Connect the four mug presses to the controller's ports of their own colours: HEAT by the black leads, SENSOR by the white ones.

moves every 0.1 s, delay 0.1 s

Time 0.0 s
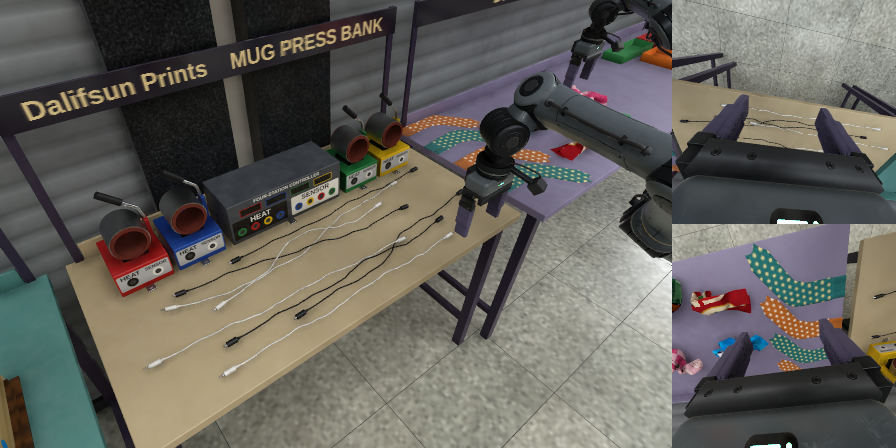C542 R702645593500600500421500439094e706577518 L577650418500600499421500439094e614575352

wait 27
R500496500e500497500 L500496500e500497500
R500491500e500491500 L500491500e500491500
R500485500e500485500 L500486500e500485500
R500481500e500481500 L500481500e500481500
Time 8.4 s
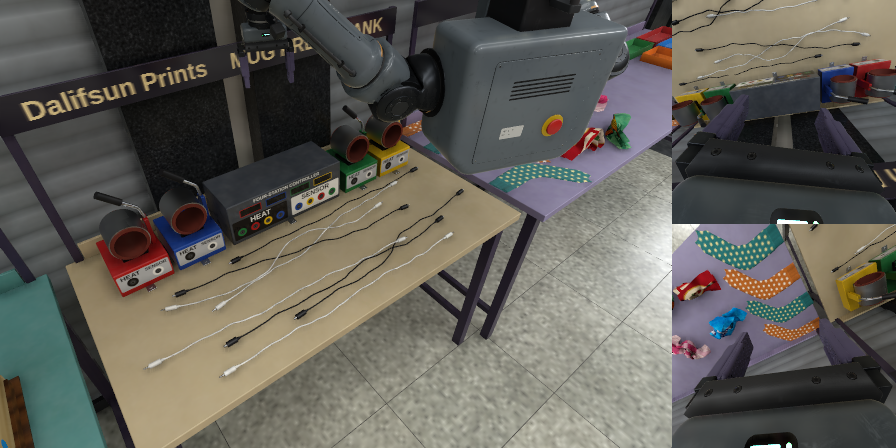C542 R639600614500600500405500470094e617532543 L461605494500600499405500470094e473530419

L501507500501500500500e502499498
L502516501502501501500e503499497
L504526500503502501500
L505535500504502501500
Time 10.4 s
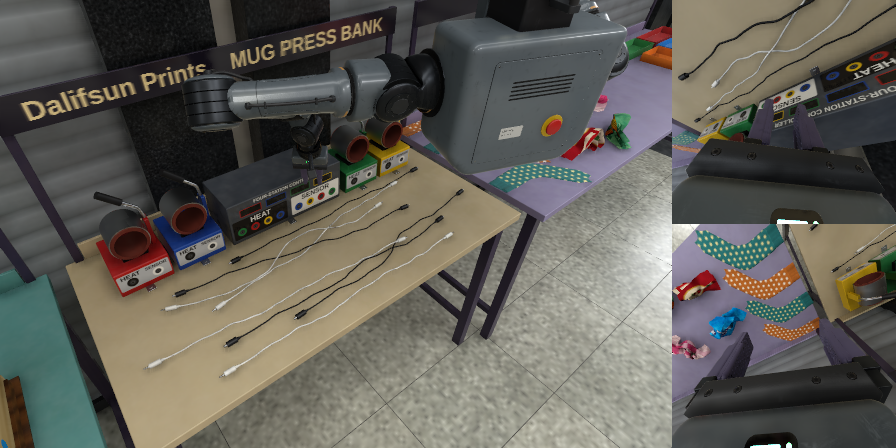C542 R638600614500600500405500470094e616532543 L486687507503595530400500509030e445591429

L539519526502514500500
L539516527501514500500
L539513529501513500500
L538511530501513500500
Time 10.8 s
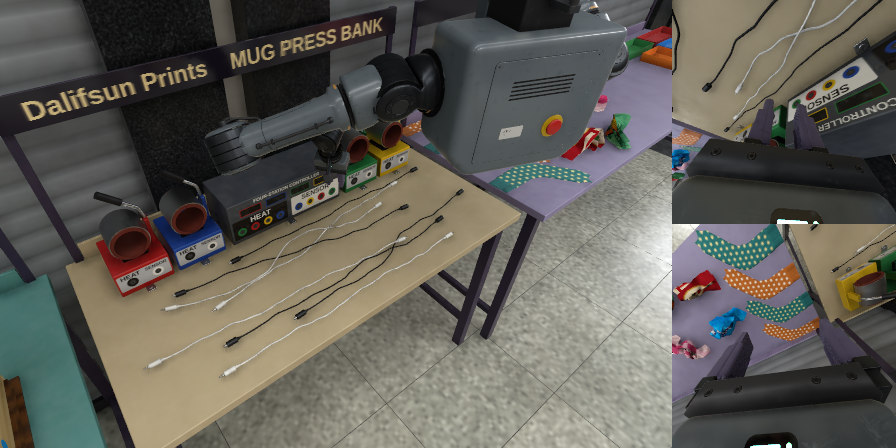C542 R638600614500600500405500470094e616532543 L503696519510594531405500531030e449619439

L539509531501512499500
L540508531500512499500
L540506532500512500500e523523546
L538505533501511500500e520511548
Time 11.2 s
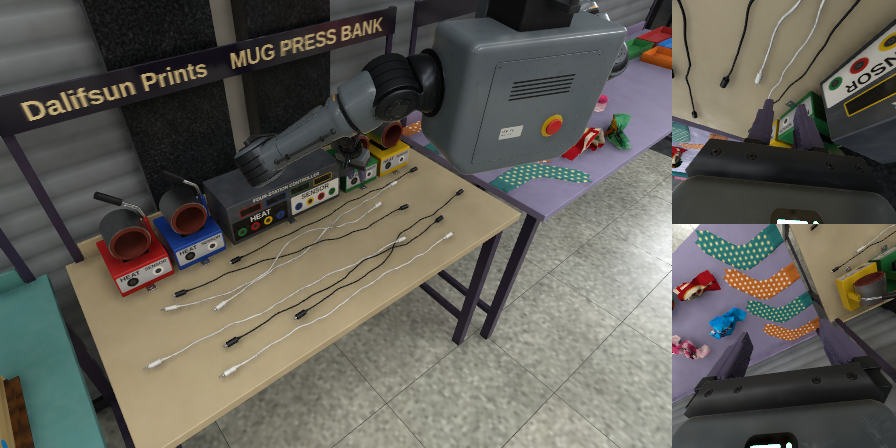C542 R638600614500600500405500470094e616532543 L521701533517594530413501549030e459637457

L536505533501510500500e520507547
L536505533500509500500e521502547
L537505534500509500500
L536505535500508500500
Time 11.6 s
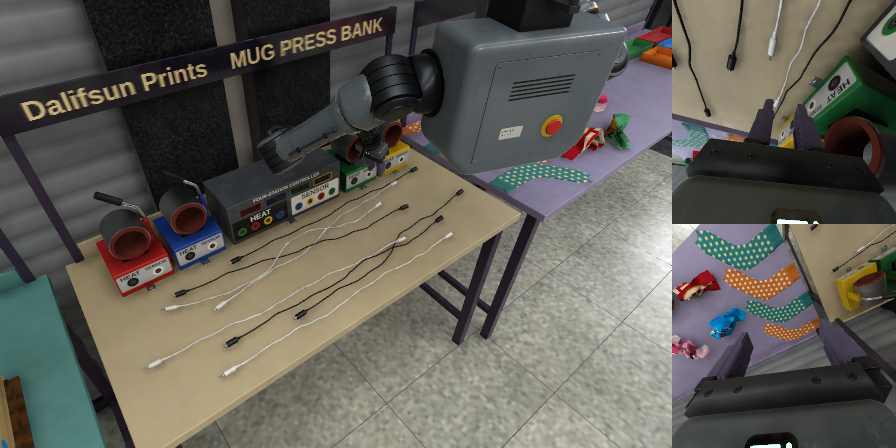C542 R638600614500600500405500470094e616532543 L538703548522594527422500562030e468641478

L535506534500508500500
L533505536501508500500e530499536
L532505537501507499500
L531506536500506500500
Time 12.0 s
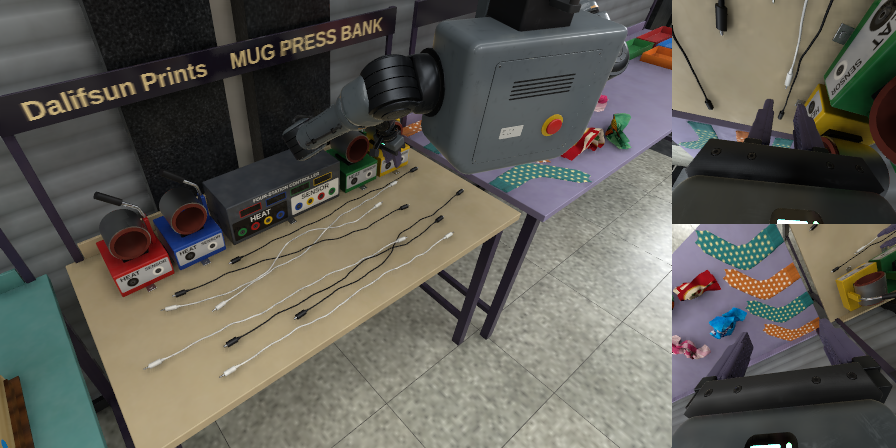C542 R638600614500600500405500470094e616532543 L554706563525594524431500572030e482642495

L529506532500505500500
L524505527501505500500
L516504519
L510502511500502500500
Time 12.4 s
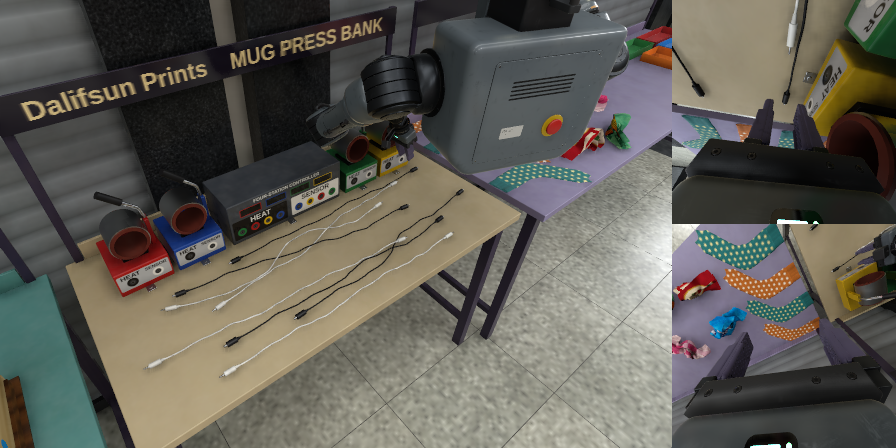C542 R638600614500600500405500470094e616532543 L566708578527594522437500578030e496640508

L505500505
hold
hold
L500502501501499500493
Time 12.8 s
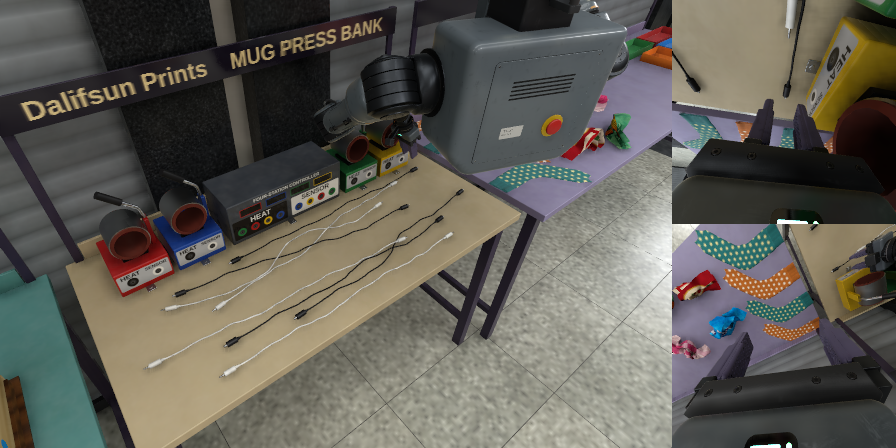C542 R638600614500600500405500470094e616532543 L569709581528594521439500579030e500639511

L503505503
L506508504501500501500
L508510506502499502500
L509513507503499502500
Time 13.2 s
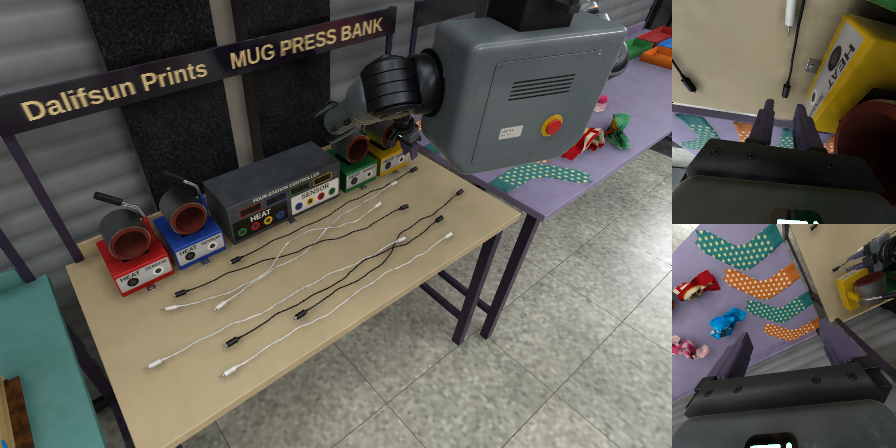C542 R638600614500600500405500470094e617532543 L570710582527594522438499579029e502640511

L509516507503499502500
L509518507
L508518507502499501500
L505516506
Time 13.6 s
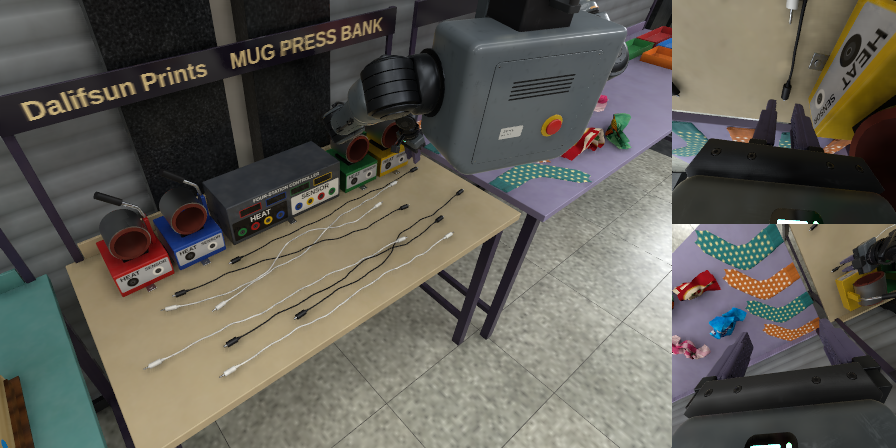C542 R638600614500600500405500470094e616532543 L574718585524593526437495578023e507641512

L503514503
L502511502501500500500
L501507502
L499504501
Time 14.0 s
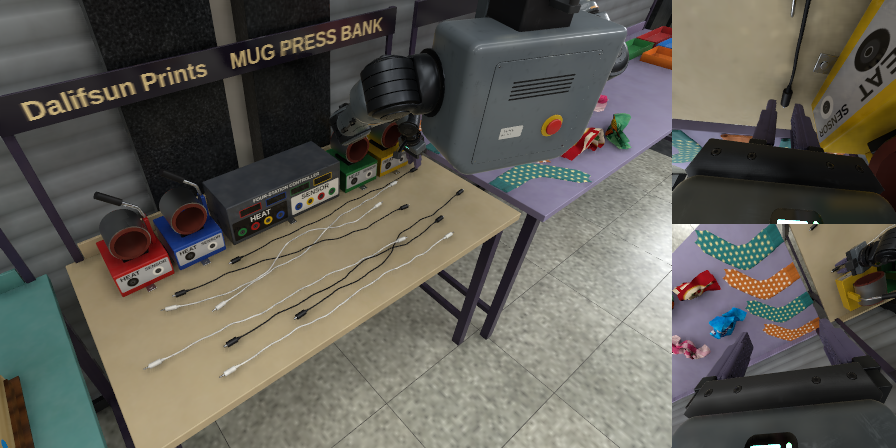C542 R638600614500600500405500470094e616532543 L576724587523593528437493577023e511642512

hold
hold
hold
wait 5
L500505501500499501500
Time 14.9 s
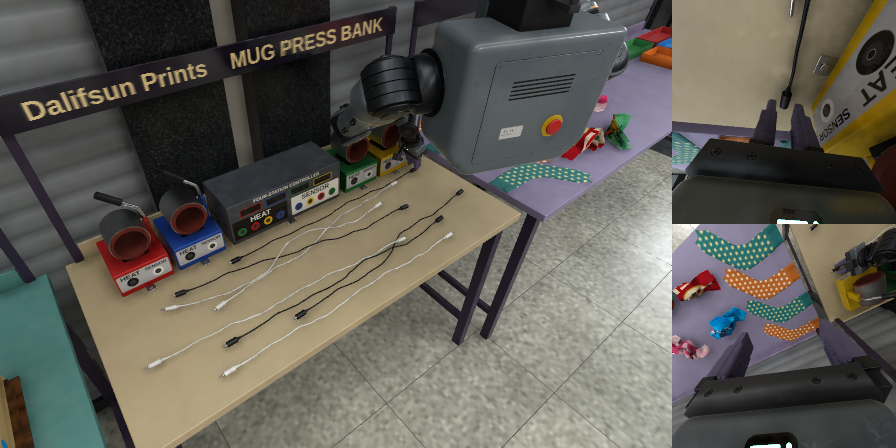C542 R638600614500600500405500470094e617532543 L576725588523593528437492577023e511642512

L499511501
L499513501
L499512501
L499507501
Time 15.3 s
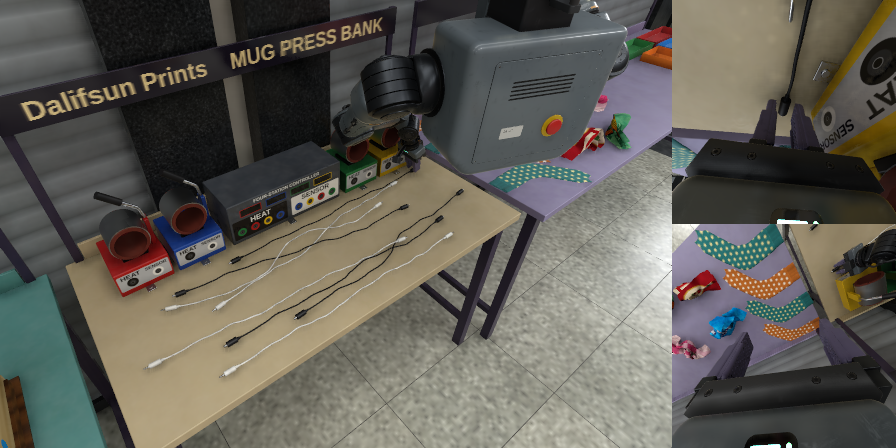C542 R638600614500600500405500470094e617532543 L576729588522593528436492577023e513643512

hold
hold
L500500500500500500477
hold
hold
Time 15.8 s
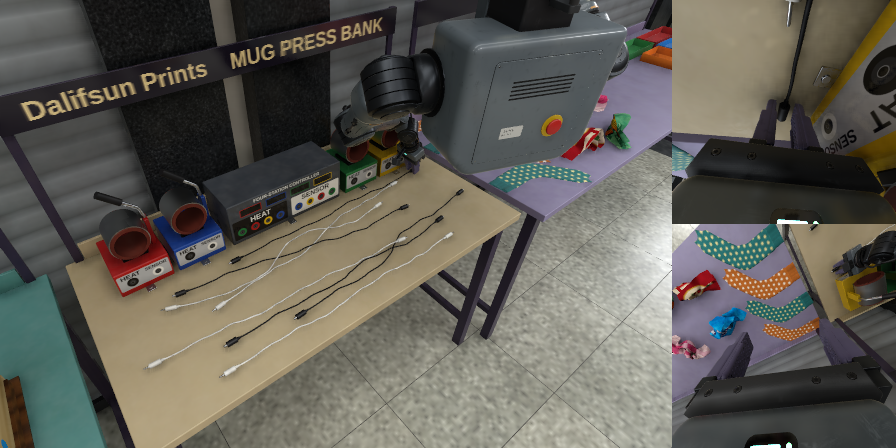C542 R638600614500600500405500470094e617532543 L575731588522593528436492577023e514643511

hold
hold
hold
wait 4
L500494500
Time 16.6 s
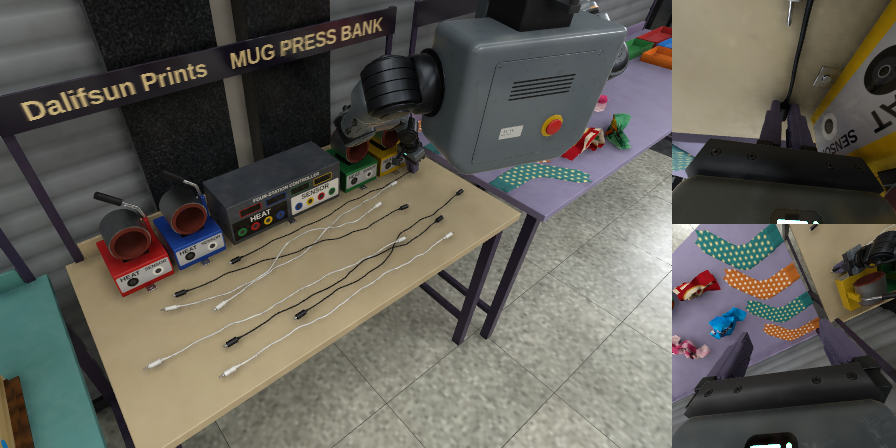C542 R638600614500600500405500470094e617532543 L575731588522593528437492577013e514643511

L499488499
L497481497500499500500
L495475494499498499500
L492470490499497499500e480495498
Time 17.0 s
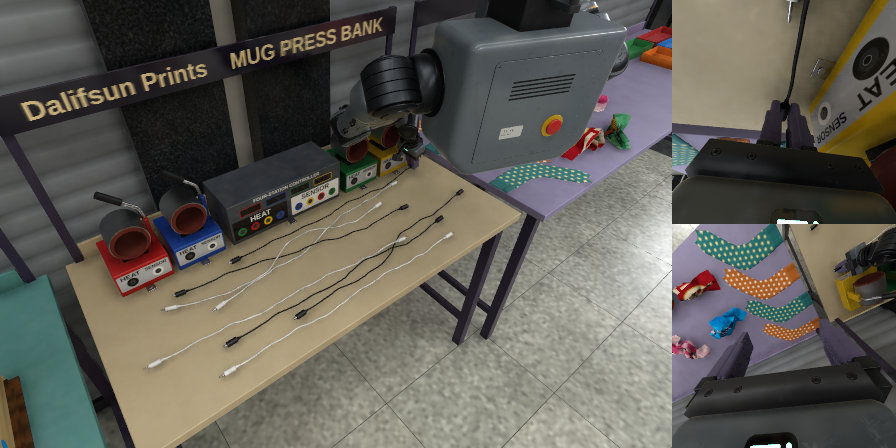C542 R638600614500600500405500470094e617532543 L575724587522593529436492576013e511643511

L490468487499496499500
L487471482498495499500
L484475479498494499500
L480479477498492499500
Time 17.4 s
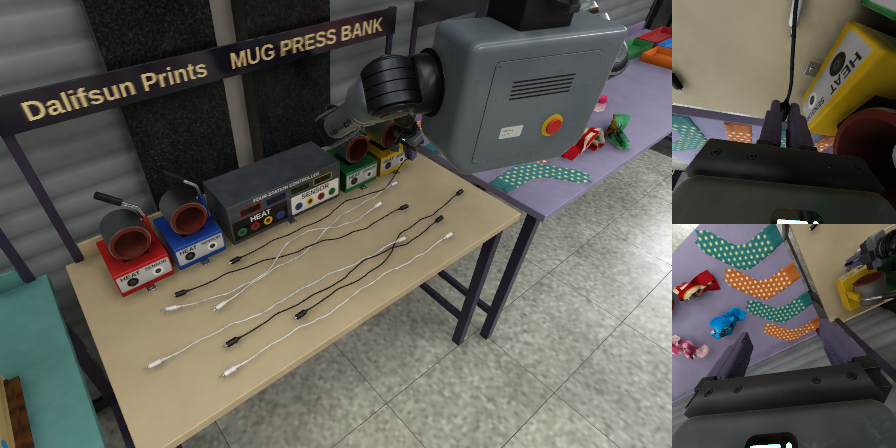C542 R638600614500600500405500470094e616532543 L569711581522593529430494571013e501642508

L477483476499491499500
L475487474499491499500
L474491473498490499500
L474493474499490499500e475499482
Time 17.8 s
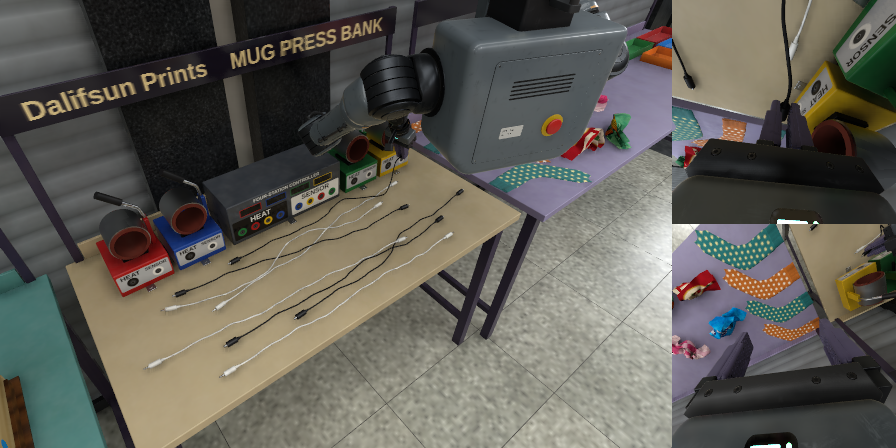C542 R638600614500600500405500470094e617532543 L559703570519593530421496561013e490644501

L474494474499490500500e470490485
L472496473499489499500e467483486
L472498473499489499500
L472499471499489499500e475493476
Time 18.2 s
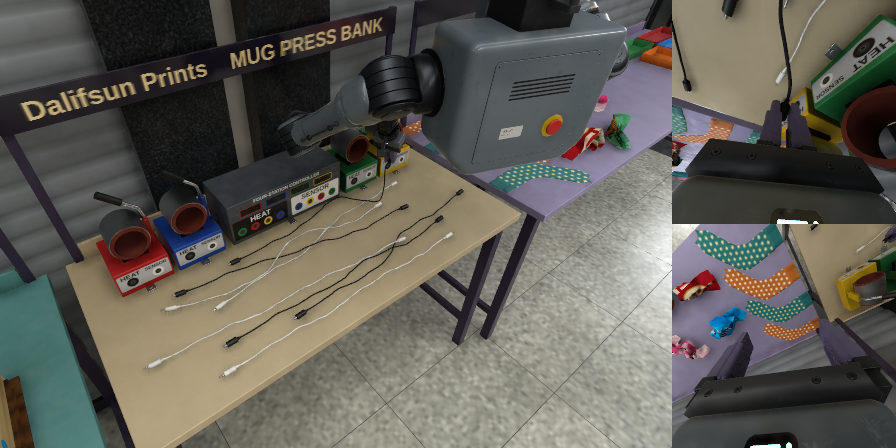C542 R638600614500600500405500470094e617532543 L547701558515593533412498547013e477640493

L474499472499488499500
L474500473500488500500
L475500472500488500500
L474501472500487500500
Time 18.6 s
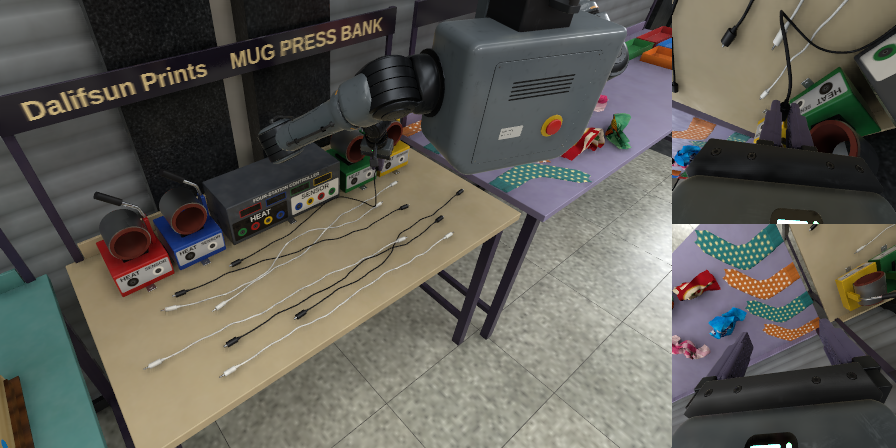C542 R638600614500600500405500470094e617532543 L535700545510593534405499530013e467638481

L474502472500486500500
L474503472500486500500
L474503472500487500500
L474504472500487500500
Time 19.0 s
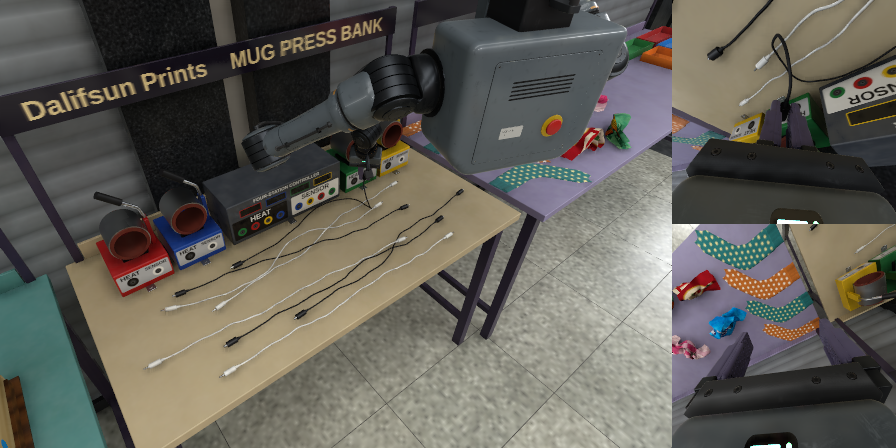C542 R638600614500600500405500470094e617532543 L523701532502593536400499510013e459635468

L474505472500486500500
L474505472500486499500
L475505472500486500500
L474506472500487500500
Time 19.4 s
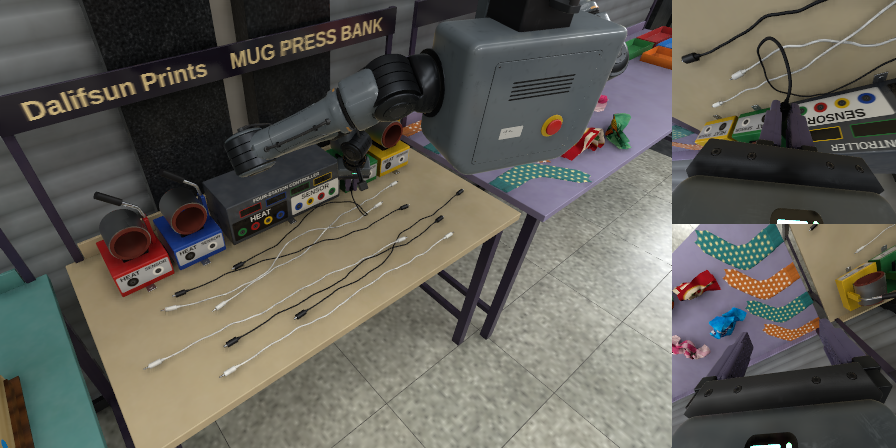C542 R638600614500600500405500470094e617532543 L513703522496593536400500491013e453628453

L475507472500487500500
L474507471500487500500
L475508471500487500500
L475509471500488500500
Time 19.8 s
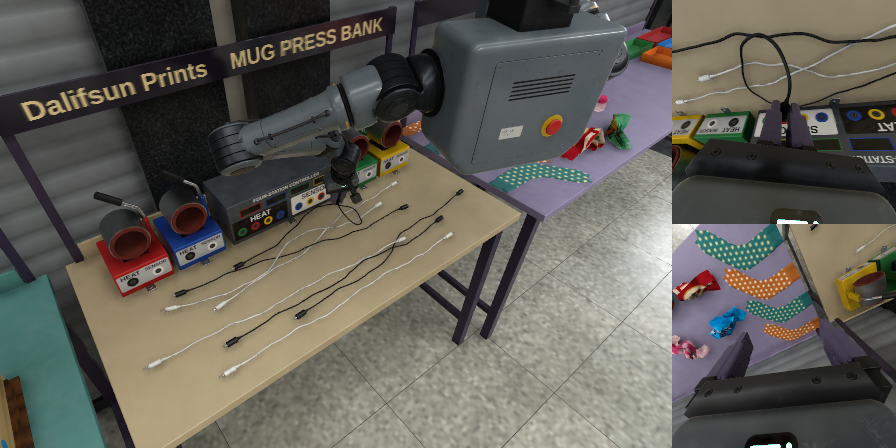C542 R638600614500600500405500470094e617532543 L500706507488593533405499468013e449618439

L475510470500488499500
L474510471500488500500
L474511473501489500500
L473512476501489500500
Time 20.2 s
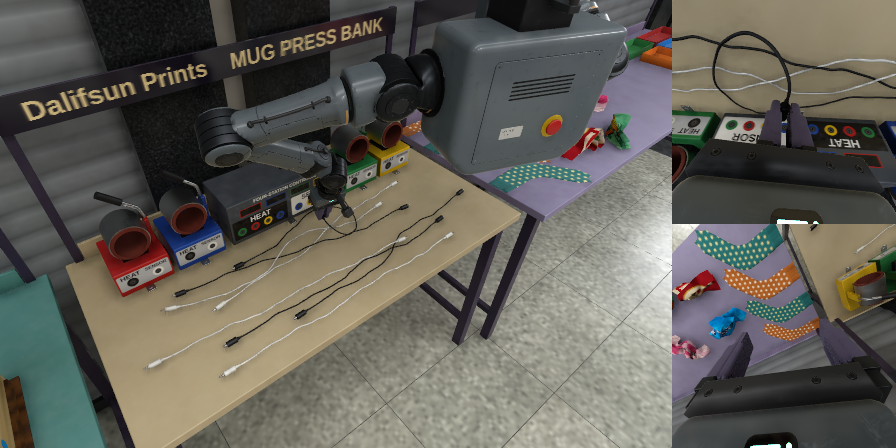C542 R638600614500600500405500470094e617532543 L488711494482594530413499451013e447606430

L471513481500489500500
L472514495500492500500
L473515509500495500500
L474514518
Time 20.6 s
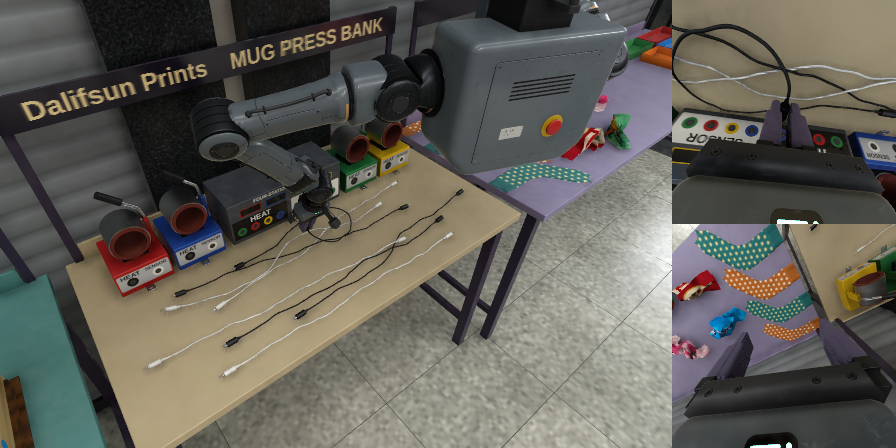C542 R638600614500600500405500470094e617532543 L476717489478593528421500439013e446600427

L475511523
L477507523
L482504522
L488502516
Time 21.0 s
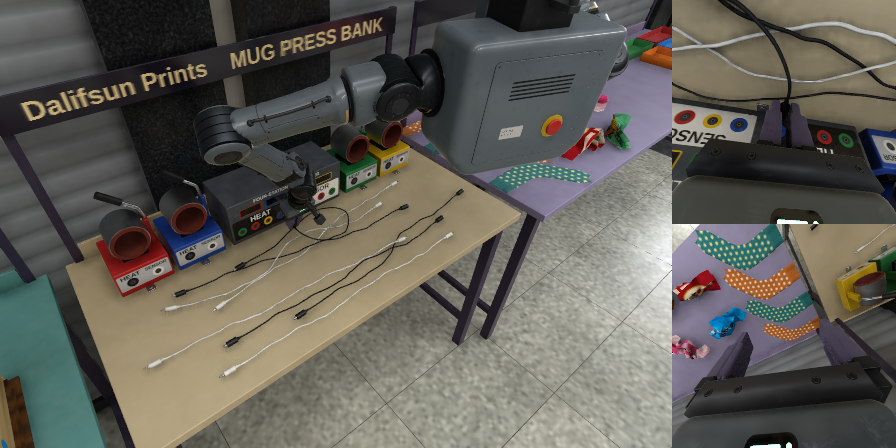C542 R638600614500600500405500470094e617532543 L465722498478593528421500438013e446604429

L493501510
hold
L499500502
hold
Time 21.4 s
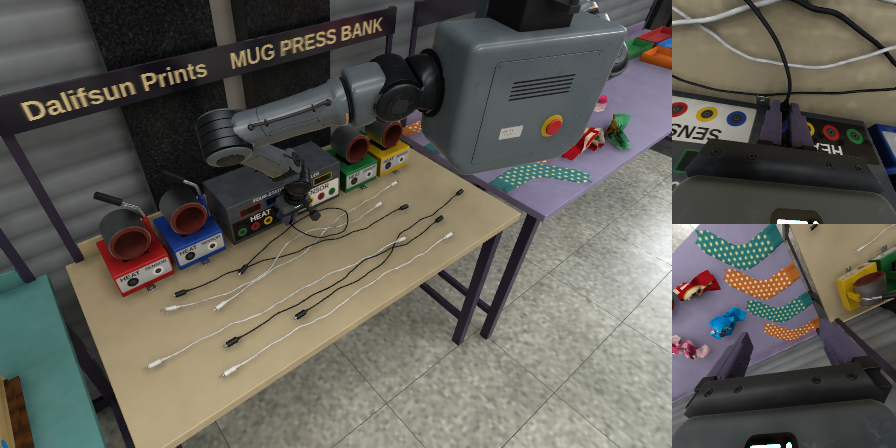C542 R638600614500600500405500470094e617532543 L463722502478593528421500438013e447606431

L500500500
hold
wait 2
L498501501
L497503502
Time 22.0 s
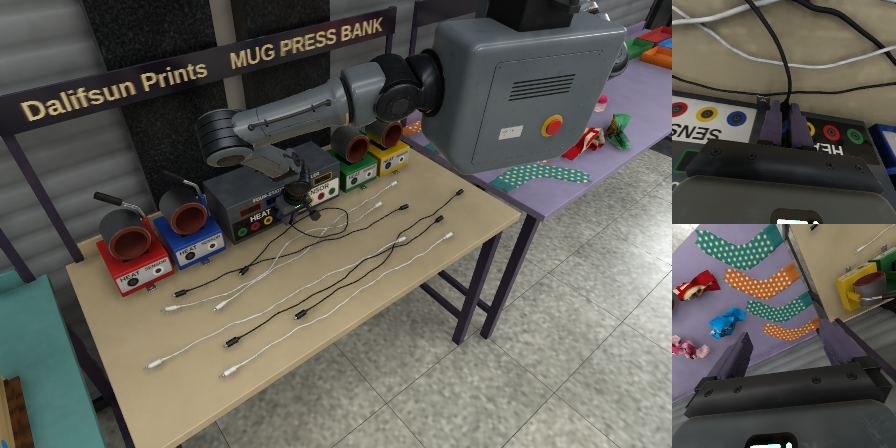C542 R638600614500600500405500470094e617532543 L462722502478593528421500438013e447607431

L497502503
L497501504
L497500503
L498500503
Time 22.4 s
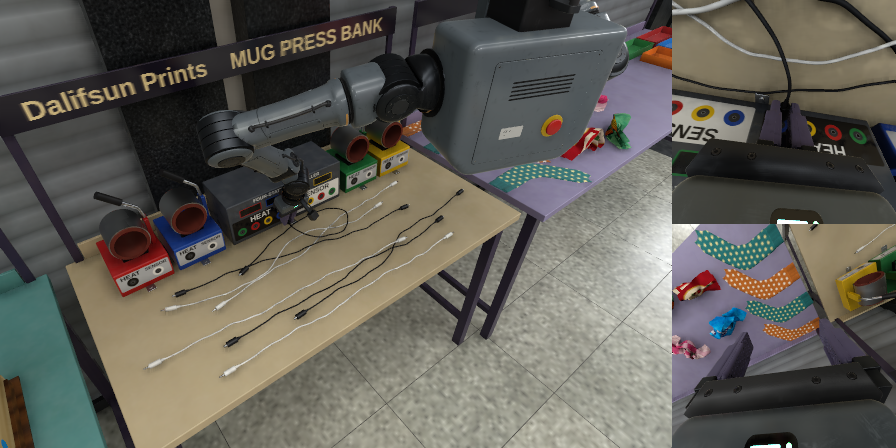C542 R638600614500600500405500470094e617532543 L461723504478593528421500438013e447608431

L497500503
L497500504
L497500504
L497500504
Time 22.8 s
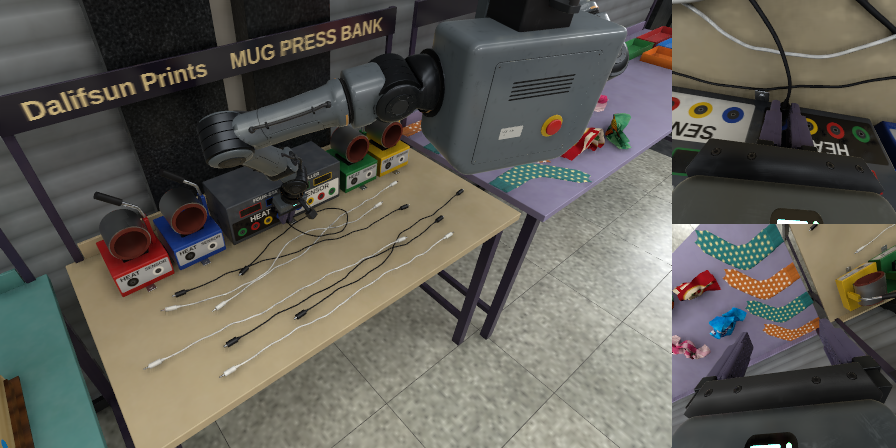C542 R638600614500600500405500470094e617532543 L460723505478593528421500438013e447608432

L497500504
L497500504
L497500504
hold
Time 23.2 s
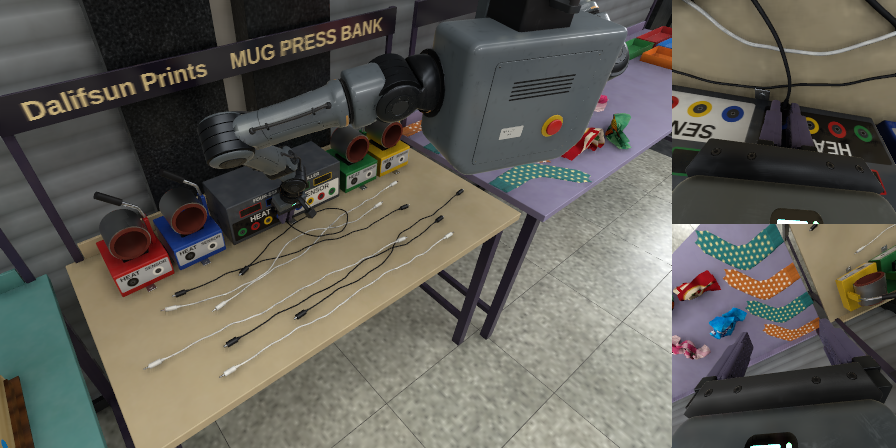C542 R638600614500600500405500470094e617532543 L459723506478594527421500439013e447609432

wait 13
L497499503
L496498504
L496497505
L495497505
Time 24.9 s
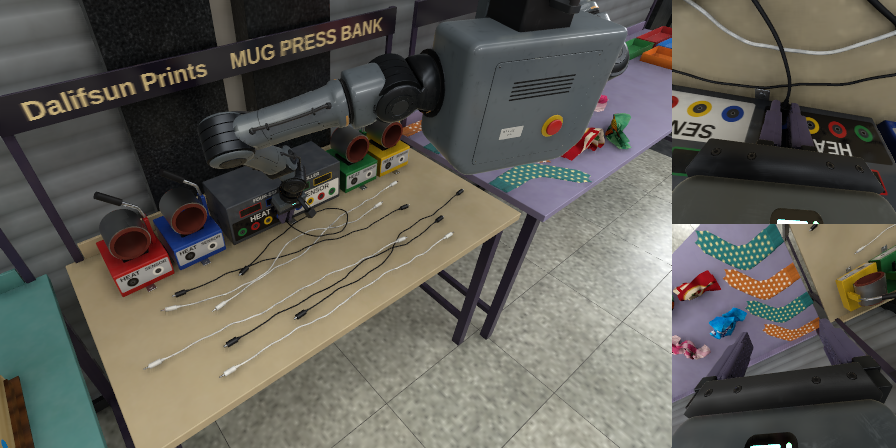C542 R639600614500600500405500470094e617532543 L459723506479594527421500439013e447609432

hold
L496497505
hold
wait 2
L495496506
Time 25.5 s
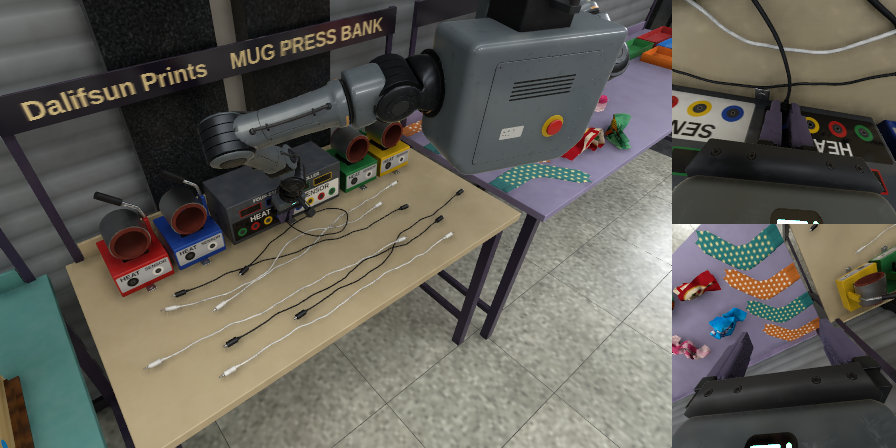C542 R639600614500600500405500470094e617532543 L459723506479594527421500439013e447609433

L495496507
L494495507
L494495508
hold
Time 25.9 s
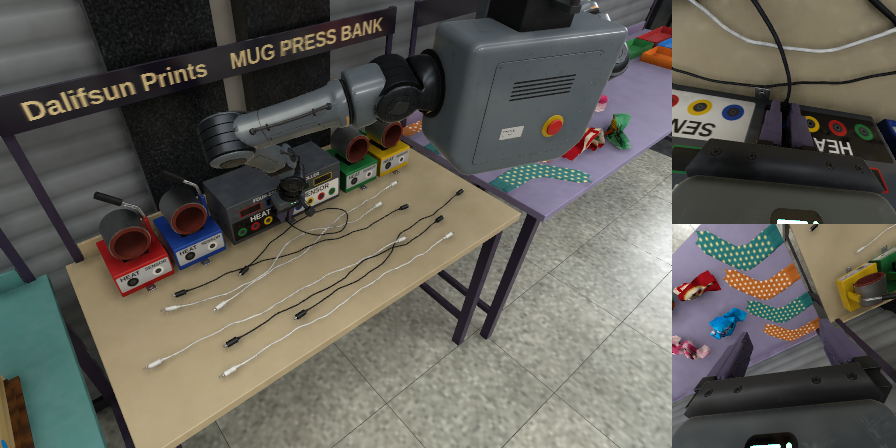C542 R639601614500600500405500470094e617532543 L459722506479594526421499439013e447609433

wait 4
L494497508
L493497509
L493497510
L493497510
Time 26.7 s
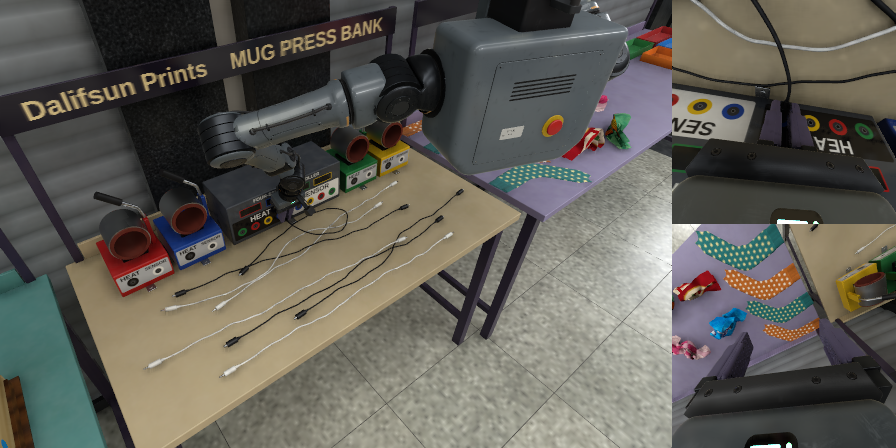C542 R639601614500600500405500470094e617532543 L459722506479594526421499439013e447609433

hold
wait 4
L494496509
L493496510
hold
